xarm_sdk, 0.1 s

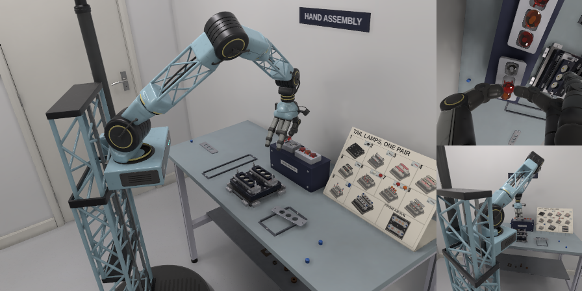R 699 230 173, -1 -1 -100, -72 -69 1, 18, tips 0 -23 158, 30 111 167, 0 18 160, -30 111 167. Base. Camera 405 -1268 936, -1 89 -46, 99 -4 -10
arm.set_servo_cartesian([698.6, 229.5, 173.0, 179.3, -0.2, -46.3])
arm.set_gripper_position(101)
arm.move_thumb(0.0, -23.2, 157.6)
arm.move_index(30.3, 111.0, 167.4)
arm.move_middle(0.0, 18.1, 159.9)
arm.move_ring(-30.3, 110.8, 167.5)
base.move(0.0, 0.0, 0.0)

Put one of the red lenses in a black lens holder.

arm.set_servo_cartesian([698.1, 228.9, 182.2, 179.2, -0.2, -46.3])
arm.set_gripper_position(18)
arm.move_thumb(0.0, -21.3, 156.7)
arm.move_index(30.3, 111.6, 167.0)
arm.move_middle(0.0, 15.5, 158.9)
arm.move_ring(-30.3, 110.9, 167.4)
base.move(0.1, 0.0, 0.0)
